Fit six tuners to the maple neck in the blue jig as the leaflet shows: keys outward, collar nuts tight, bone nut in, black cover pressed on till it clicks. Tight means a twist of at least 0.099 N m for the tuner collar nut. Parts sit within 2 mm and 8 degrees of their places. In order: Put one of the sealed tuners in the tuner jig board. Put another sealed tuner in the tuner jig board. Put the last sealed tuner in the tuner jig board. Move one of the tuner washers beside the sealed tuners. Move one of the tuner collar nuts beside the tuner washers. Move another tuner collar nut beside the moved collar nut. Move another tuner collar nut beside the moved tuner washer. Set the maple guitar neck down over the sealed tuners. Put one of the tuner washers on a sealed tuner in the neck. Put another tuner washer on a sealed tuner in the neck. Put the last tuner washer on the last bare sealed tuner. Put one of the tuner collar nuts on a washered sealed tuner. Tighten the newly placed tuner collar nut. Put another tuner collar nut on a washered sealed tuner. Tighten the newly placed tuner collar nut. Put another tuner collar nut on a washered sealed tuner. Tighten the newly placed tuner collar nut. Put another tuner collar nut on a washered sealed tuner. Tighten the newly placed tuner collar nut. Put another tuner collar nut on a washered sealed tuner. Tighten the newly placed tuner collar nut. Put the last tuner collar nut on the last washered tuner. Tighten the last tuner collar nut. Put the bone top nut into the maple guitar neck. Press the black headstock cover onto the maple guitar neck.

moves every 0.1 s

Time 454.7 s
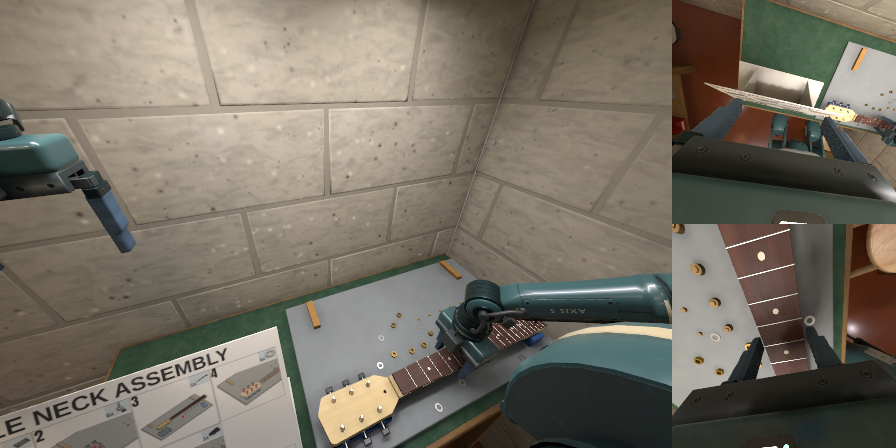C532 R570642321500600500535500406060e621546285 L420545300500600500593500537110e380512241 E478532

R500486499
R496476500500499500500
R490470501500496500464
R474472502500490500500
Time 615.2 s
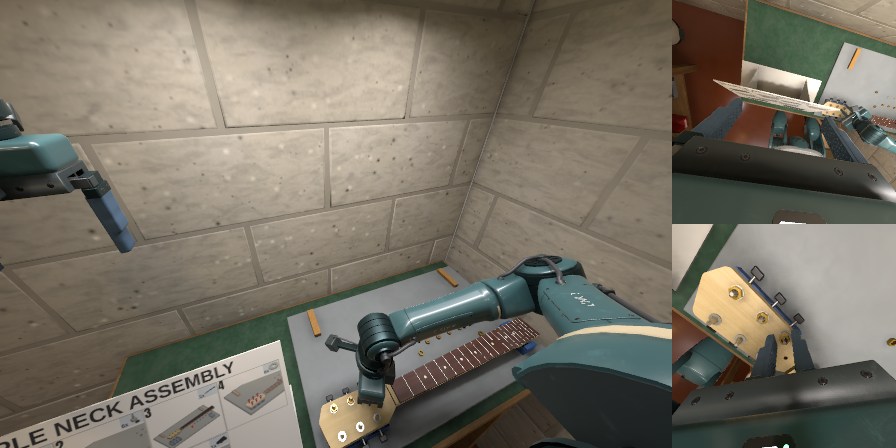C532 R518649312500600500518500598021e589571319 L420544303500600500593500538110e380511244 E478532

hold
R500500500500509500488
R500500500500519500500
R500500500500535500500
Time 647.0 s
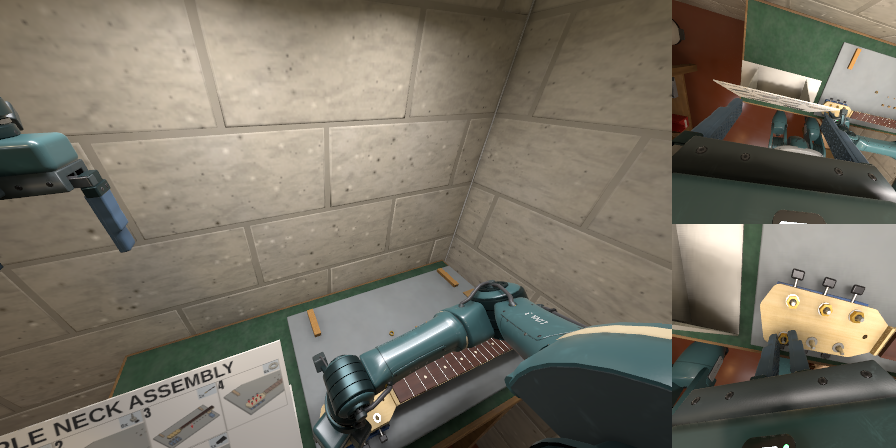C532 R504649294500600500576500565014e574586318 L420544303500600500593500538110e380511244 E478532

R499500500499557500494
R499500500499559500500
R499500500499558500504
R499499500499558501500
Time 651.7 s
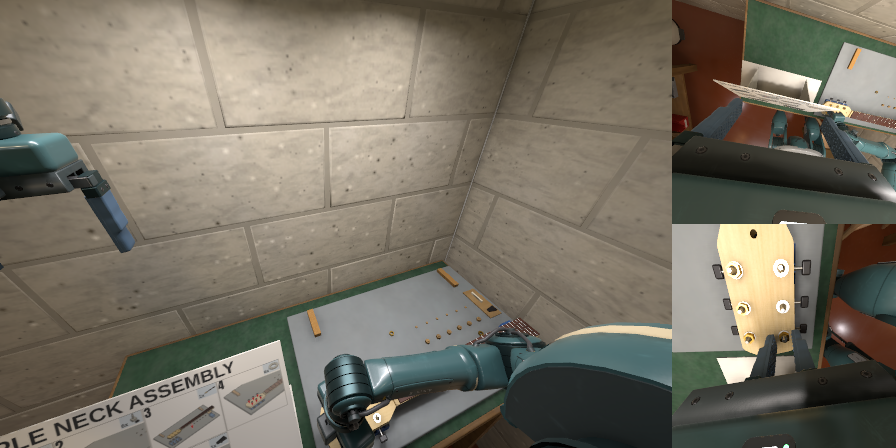C532 R503649294500600500555500416022e577600304 L420544303500600500593500538110e380511244 E478532

R501501499501451500500
R501501500501444500500
R501501500501442499500
R501500500501441499500
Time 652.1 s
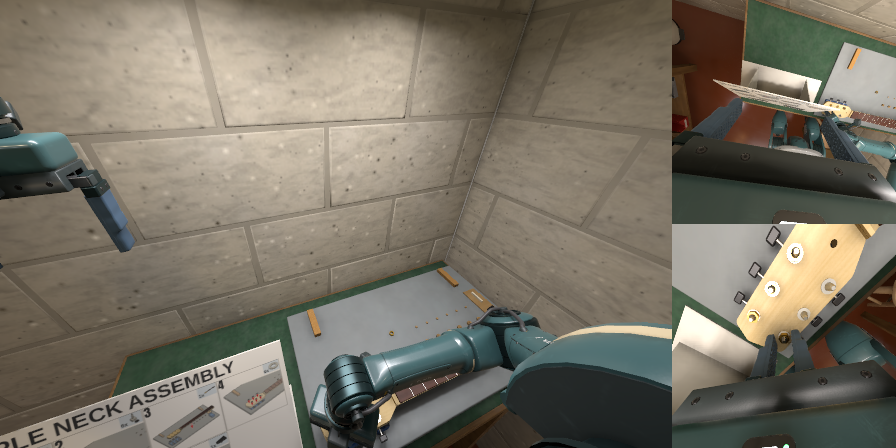C532 R504649294500600500597500477021e576594311 L420544303500600500593500538110e380511244 E478532

R501500499501442500500e496485515
R501500500501442500500
R501500500501443500500
R500500500501450500500
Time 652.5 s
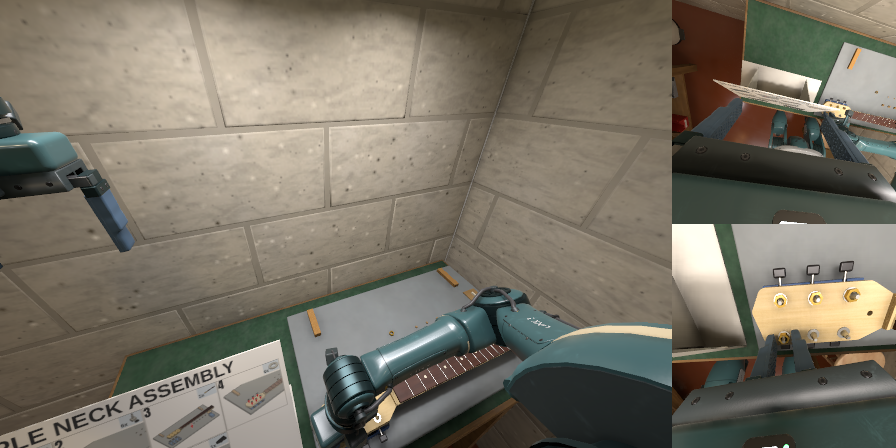C532 R504649294500600501583500556021e574587318 L420544303500600500593500538110e380511244 E478532

R501500499500461500488
R500500500500485500500
R500500500500510500500
R499500499499534500495
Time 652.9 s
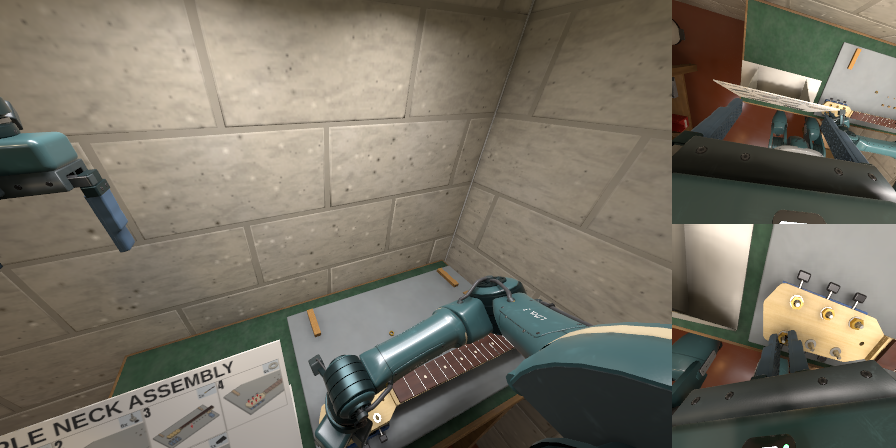C532 R504649294500600501566500575013e573585320 L420544303500600500593500538110e380511244 E478532

R499500500499549500500
R499500500498557500500
R499500500499559500500
R499500500499559500500e506519480
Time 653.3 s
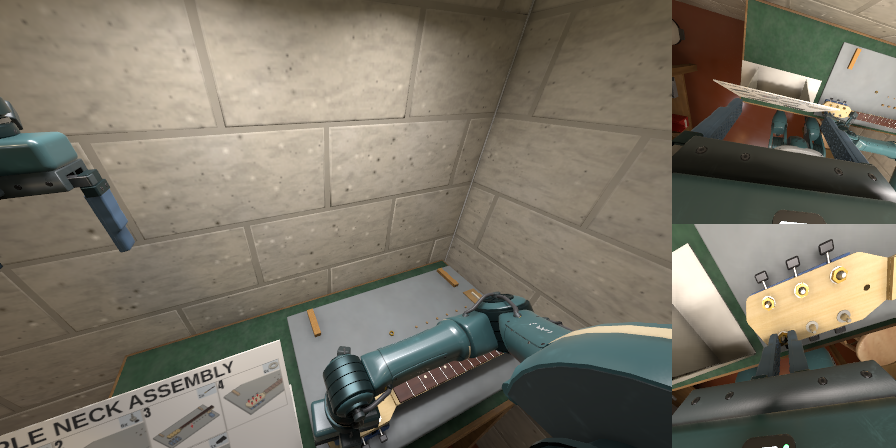C532 R504649293500600500600500510012e575591314 L420543303500600500593500538110e380511244 E478532

R499499500499559500500
R499499501499559501500
R499499501499557501500
R499499501499550501500
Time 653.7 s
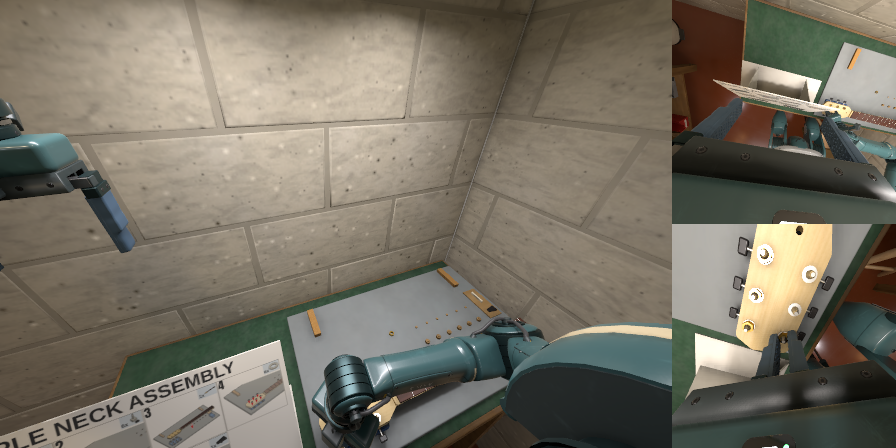C532 R504649293500600500574500433012e577598306 L420544303500600500593500538110e380511244 E478532

R499499500499538500515
R499499500500515500509
R500500500501491500500
R501501500501467500500
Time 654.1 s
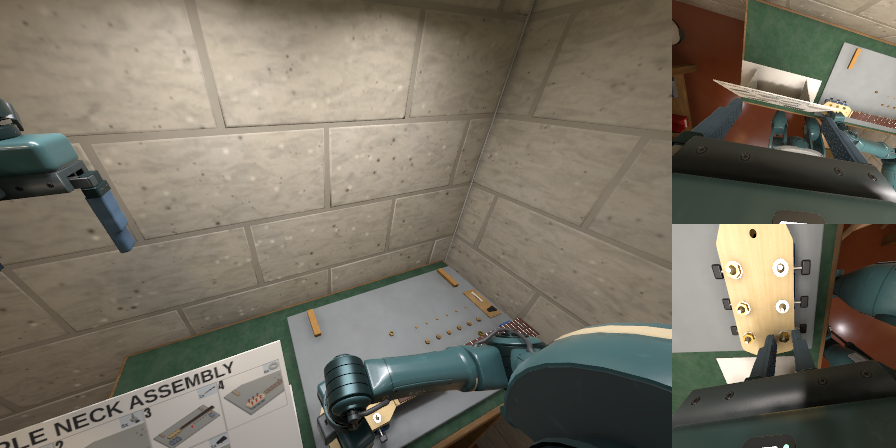C532 R503649294500600500554500416021e577600304 L420544303500600500593500538110e380511244 E478532

R501501499501450500500
R501501499501442500500e498485518
R501500500501441500500
R501500500501442500500
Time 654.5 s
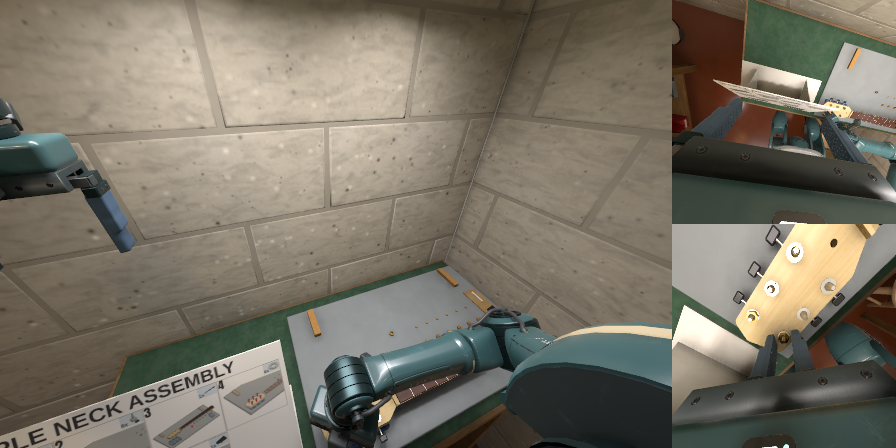C532 R504649293500600500597500477021e576594311 L420544303500600500593500538110e380511244 E478532

R501500500501442500500
R501500499501442499500
R500500500501444499500
R500500500501450500500
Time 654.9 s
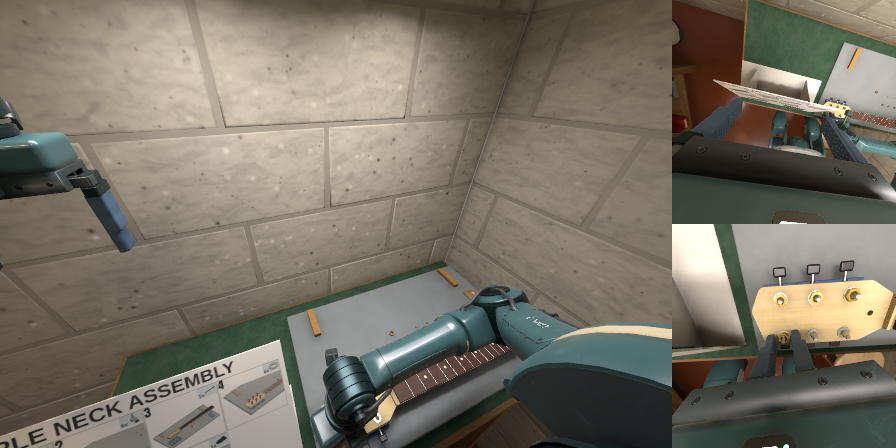C532 R504649293500600501583500556021e574587318 L420544303500600500593500538110e380511244 E478532

R501500500500461500488e497491507
R501500500500485500500
R500500500499510500500
R499500499499533500500
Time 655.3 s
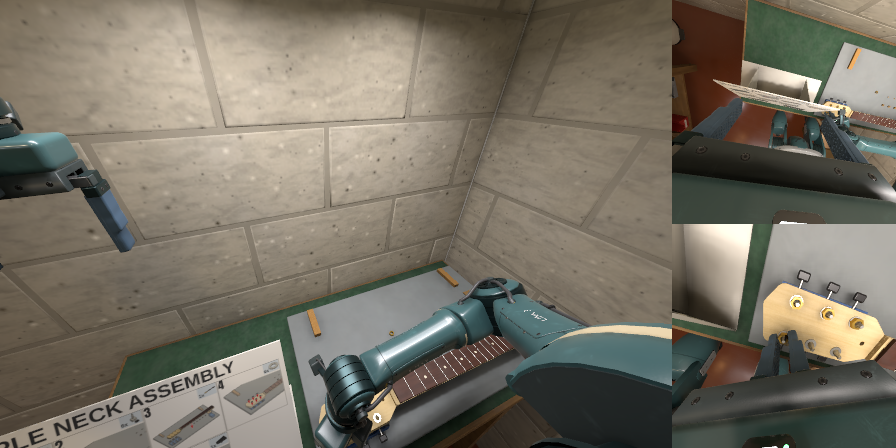C532 R504649294500600500566500575013e573585319 L420544303500600500593500538110e380511244 E478532

R499500500499549500495
R499500500499557500500
R499500500499559500500
R499499500499559500504
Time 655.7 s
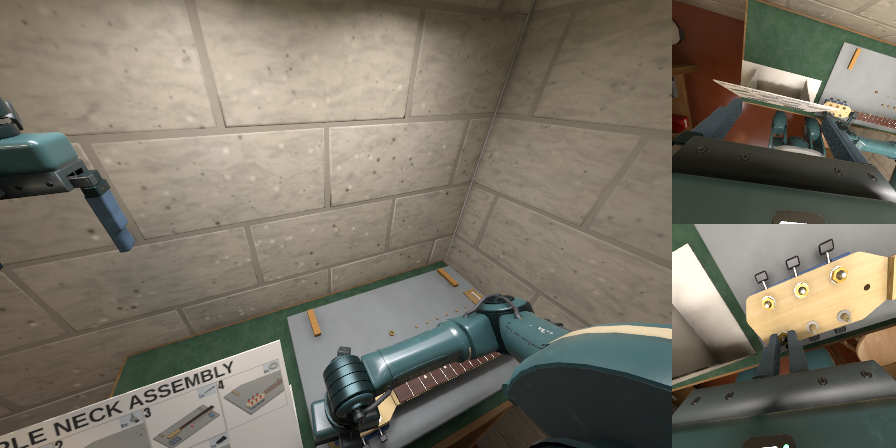C532 R504649293500600500600500510012e575591314 L420544303500600500593500538110e380511244 E478532

R499499501499558500500
R499499501499558500500
R499499501499557500500
R499499500500550501500
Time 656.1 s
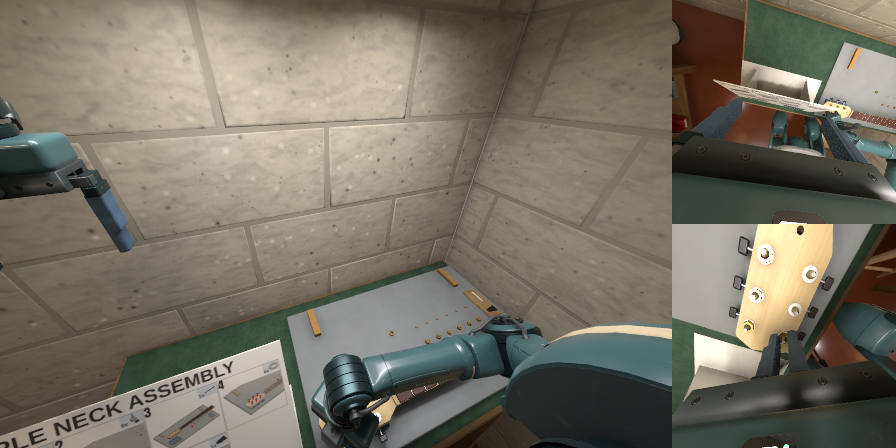C532 R504649293501600500574499433012e577598307 L420544303500600500593500538110e380511244 E478532

R499499500500539501514e503512483
R500500500500515500509
R501501500500490500500
R500501500501466500500
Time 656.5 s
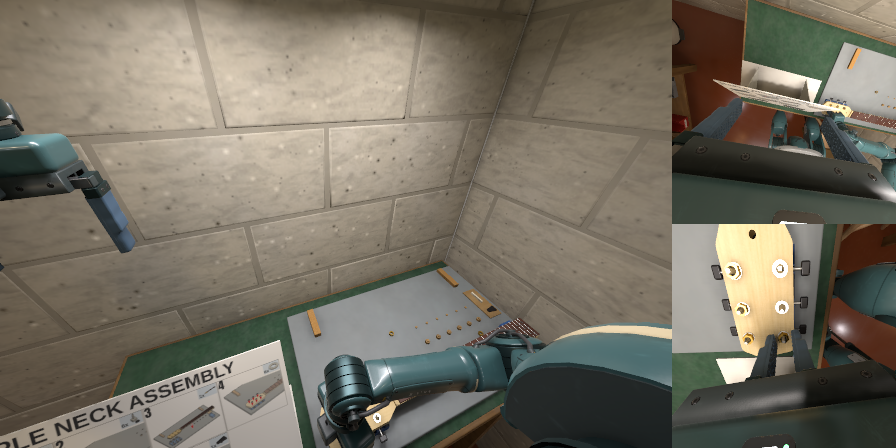C532 R504649294500600500555500416021e577600303 L420544303500600500593500538110e380511244 E478532

R500500500501451500500
R501500499501443500500
R501500500501442500500
R501500499501441500500e496485516
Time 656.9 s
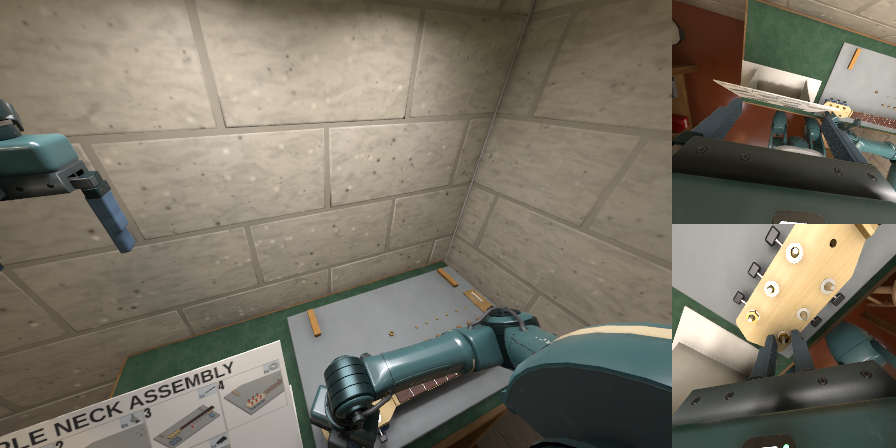C532 R504649293499600500597501477021e576593311 L420544303500600500593500538110e380511244 E478532

R501500500501442499500
R501501500501442500500
R500500500501443500500
R501500500501449500500
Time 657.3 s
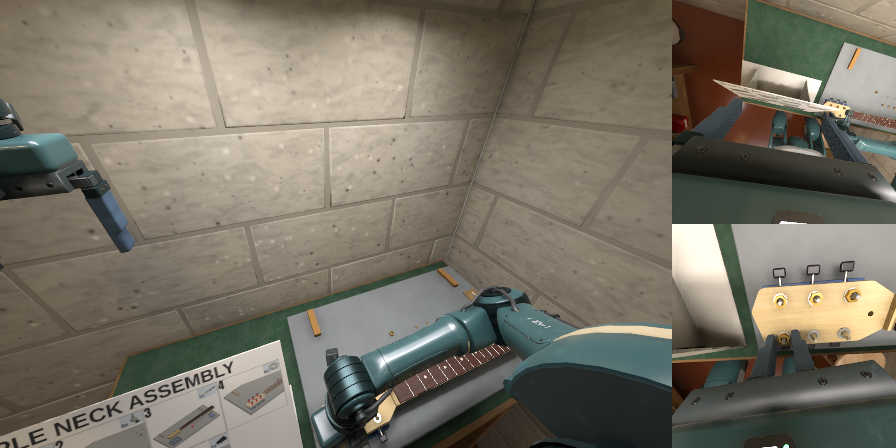C532 R504649294500600500583500556021e574587318 L420544303500600500593500538110e380511244 E478532

R501500499500460500500
R500500500500477500500
R500500500500491499500
hold
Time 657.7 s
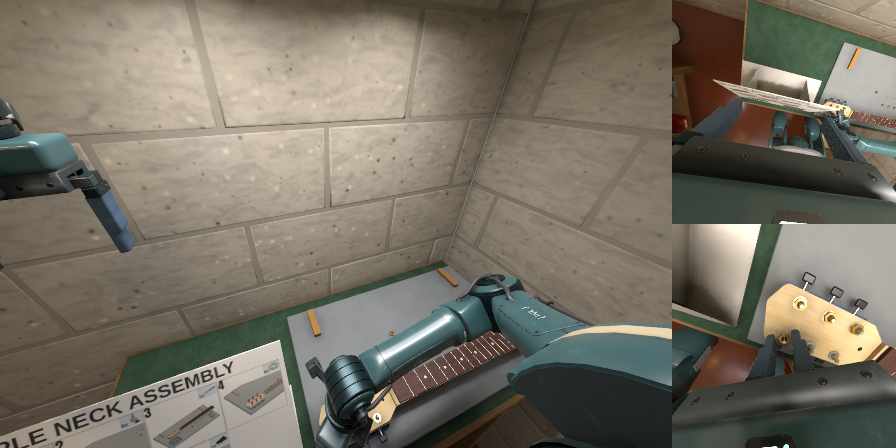C532 R504649294500600500556500583021e572583321 L420544303500600500593500538110e380511244 E478532

hold
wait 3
R500501500
hold
hold
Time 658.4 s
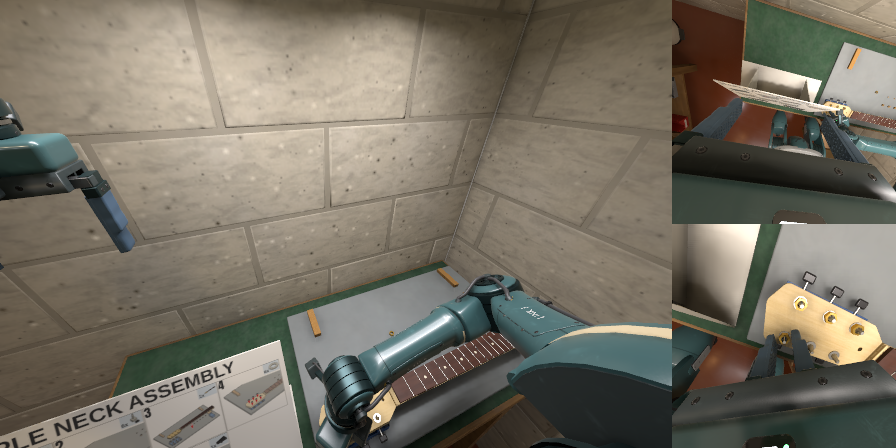C532 R504649293500600500556500583021e572584321 L420544303500600500593500538110e380511244 E478532

hold
R500500500500508500488
R500500500500519500500
R500500500499536500500
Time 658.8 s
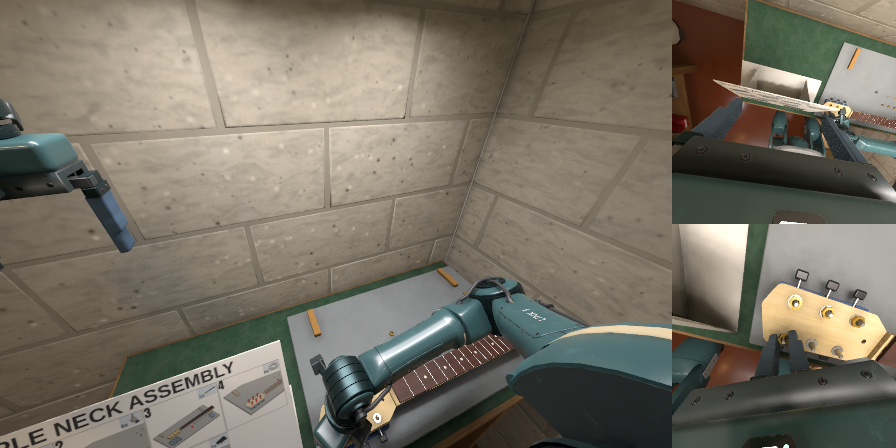C532 R504649294500600500570500572014e573585320 L420544303500600500593500538110e380511244 E478532

R499500500499550501500
R499500500499557500500
R499499500499558500500e507519482
R499499500499558500490
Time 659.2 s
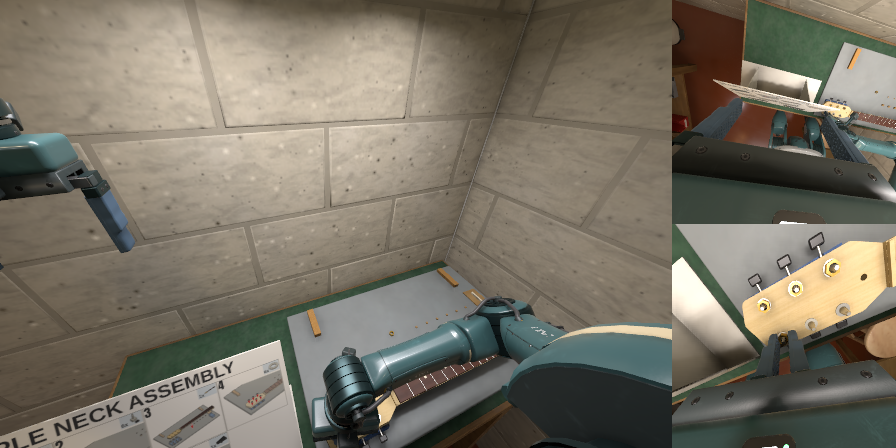C532 R504649293500600500600500499014e575591314 L420544303500600500593500538110e380511244 E478532

R499499501499558500500
R499499501499558500500
R499499501500556501504
R499499501500550501500
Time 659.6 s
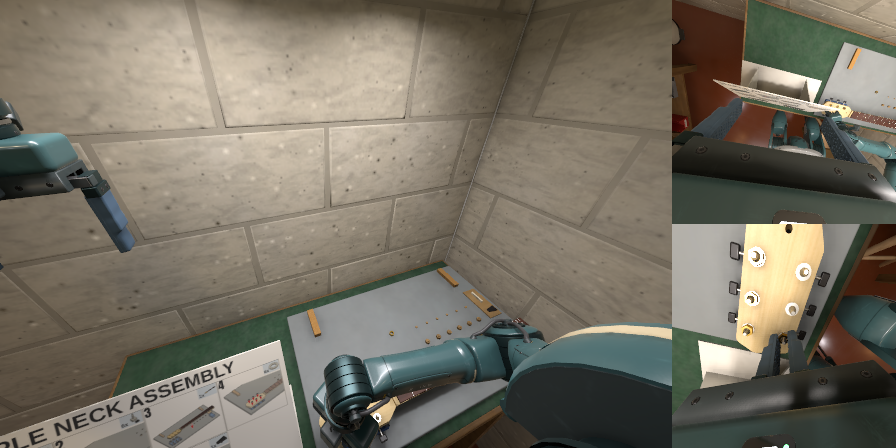C532 R504649293500600500568500426012e577598306 L420544303500600500593500538110e380511244 E478532

R499499500500539501515
R500499500500515500509
R501500499500491500500
R501501500501466500500
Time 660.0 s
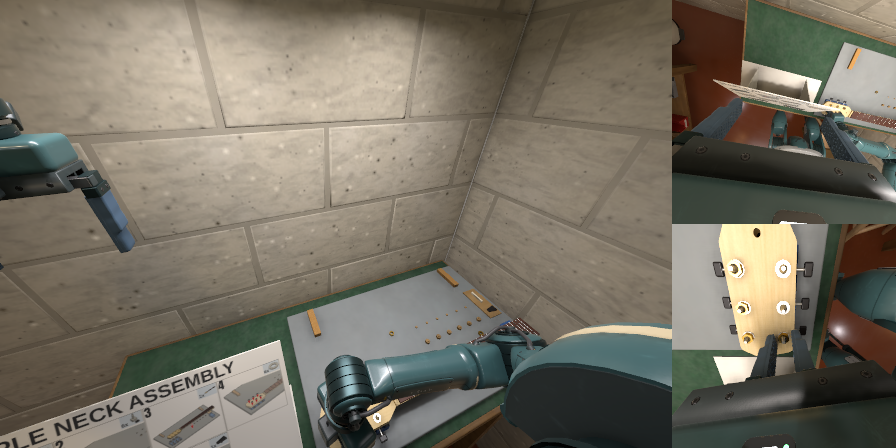C532 R504649294500600500559500420021e577600304 L420544303500600500593500538110e380511244 E478532

R500501500501451500500e498487516
R500501500501444500500
R501500499501442500500
R501500500501442500500
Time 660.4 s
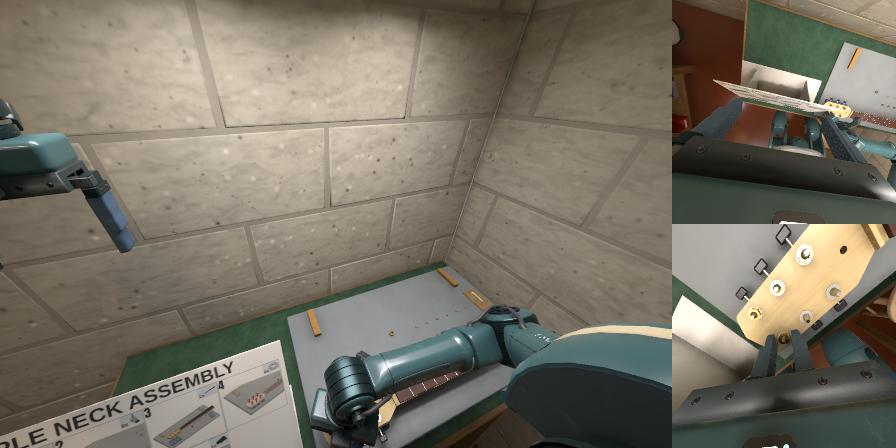C532 R504649293500600500599501487021e576594311 L420544303500600500593500538110e380511244 E478532

R501500500501441499500
R501500500501441499500
R500500499501443500500e495486513
R500500500500451500500
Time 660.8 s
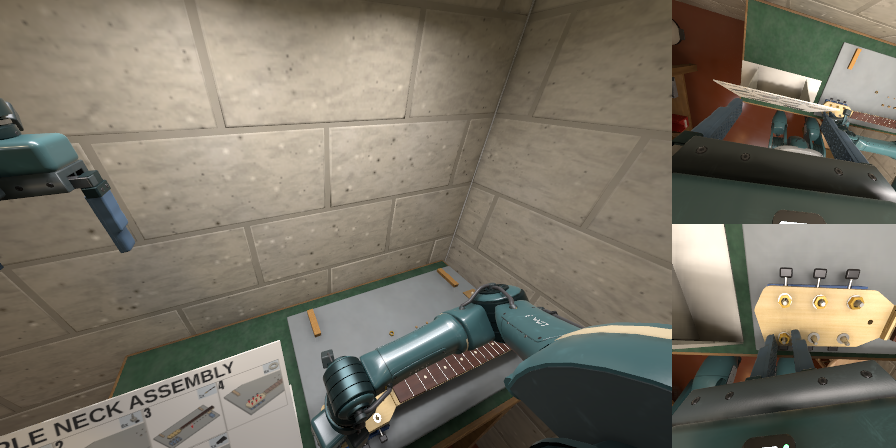C532 R504649293500600500577500564021e574587318 L420544303500600500593500538110e380511244 E478532

R501500500500460500500
R500500500500476500500
hold
R500500500
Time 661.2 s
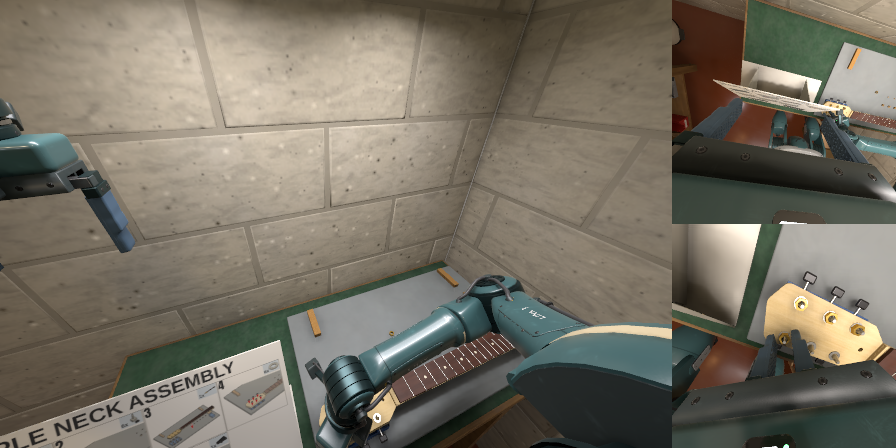C532 R504649293500600500556500583021e573584320 L420544303500600500593500538110e380511244 E478532

hold
R500500500500502500479
R500500500500508500500
R500500500500518500500
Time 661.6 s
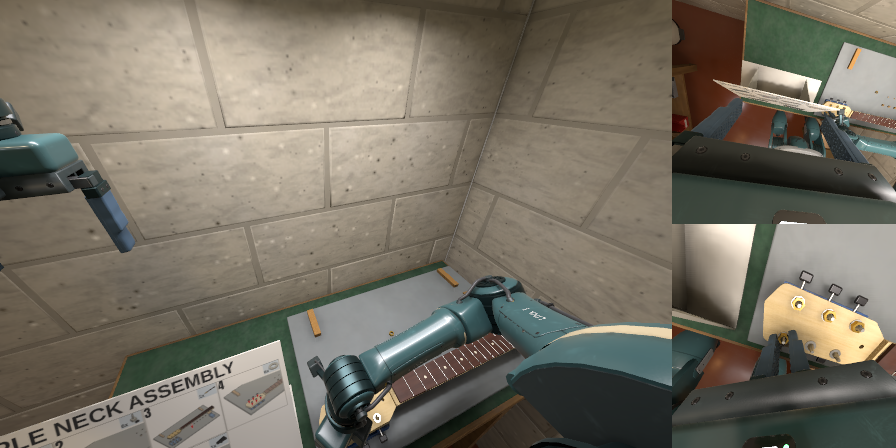C532 R504649294500600500562500578013e573584320 L420544303500600500593500538110e380511244 E478532

R499500500500535500500
R499501499499550500500
R499501500499557500500
R499501500499557500500
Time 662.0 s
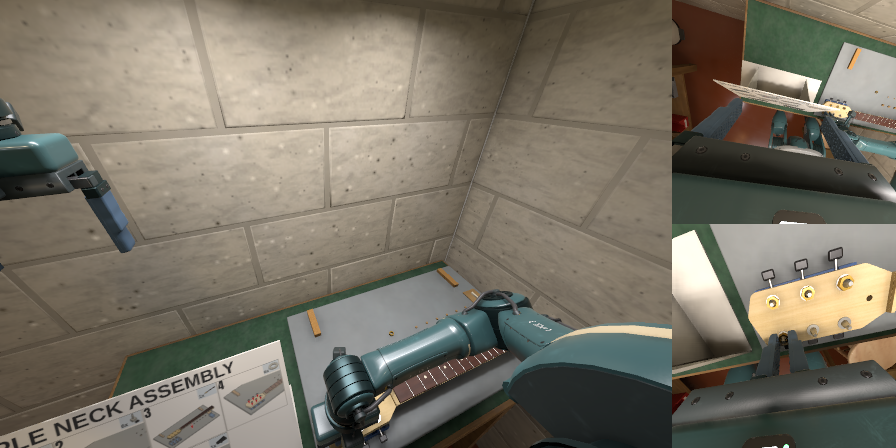C532 R504649294500600500598500521013e575589316 L420544303500600500593500538110e380511244 E478532

R499501500499544500500
R500501500500529500500
R500501500500521500500
R500501500499520500500
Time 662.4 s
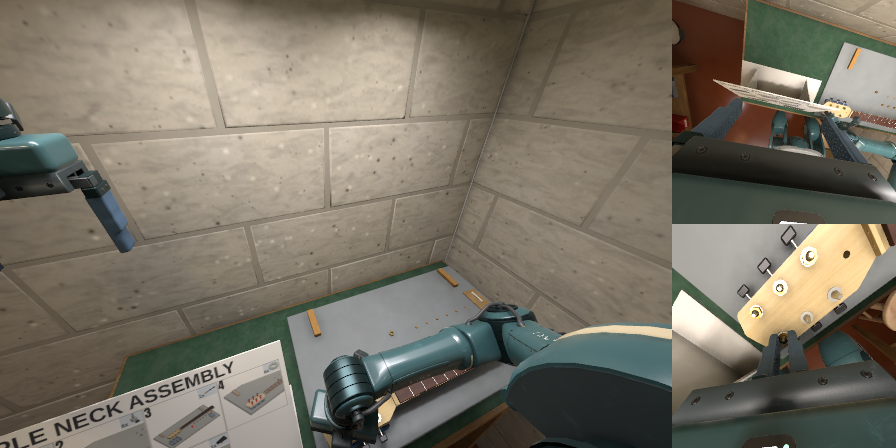C532 R504649294500600500598500478012e576593312 L420544303500600500593500538110e380511244 E478532

R500501500499519500500
R500501500500522500500
R499501500500535500500
R499501500499547501500e504516482
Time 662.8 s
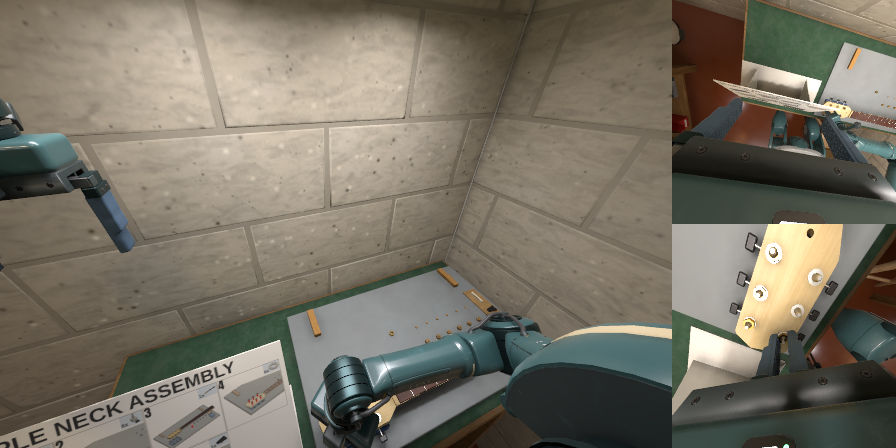C532 R504649294501600500580500440012e576596309 L420544303500600500593500538110e380511244 E478532

R499500500499548501500
R499500500499540501500
R500500500499524500500
hold
